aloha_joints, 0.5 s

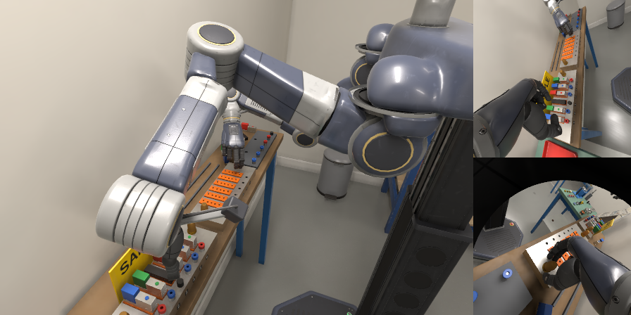R joints 20 39 -29 74 58 -115 -93, 453 -136 41, 0 0 -100, -46 89 0, 30, tips 15 24 124, 24 70 126, 6 70 126, -10 40 66, -21 39 60. L joints 5 107 105 97 -89 -107 -152, 369 396 177, 0 0 -100, -58 82 0, 18, tips 17 -23 106, 17 -70 107, 6 -44 74, -10 -40 66, -21 -39 60. Torso joints 674. Base. Camera 156 661 581, 30 -80 -52, -93 -36 2
[0.091, 1.869, 1.838, 1.685, -1.545, -1.861, -2.649, 0.19, 0.017, -0.023, 0.106, 0.017, -0.070, 0.107, 0.006, -0.044, 0.074, -0.010, -0.040, 0.066, -0.021, -0.039, 0.060, 0.354, 0.681, -0.508, 1.291, 1.009, -2.014, -1.627, 0.31, 0.015, 0.024, 0.124, 0.024, 0.070, 0.126, 0.006, 0.070, 0.126, -0.010, 0.040, 0.066, -0.021, 0.039, 0.060, 0.674, 0.000, 0.000, 0.000]

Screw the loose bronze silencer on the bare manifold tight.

[0.090, 1.869, 1.837, 1.686, -1.546, -1.861, -2.649, 0.19, 0.017, -0.023, 0.107, 0.017, -0.070, 0.107, 0.006, -0.044, 0.074, -0.010, -0.040, 0.065, -0.021, -0.039, 0.060, 0.358, 0.700, -0.536, 1.268, 1.032, -2.022, -1.655, 0.32, 0.015, 0.025, 0.124, 0.024, 0.070, 0.126, 0.006, 0.070, 0.126, -0.010, 0.040, 0.066, -0.021, 0.039, 0.060, 0.673, 0.000, 0.000, 0.000]
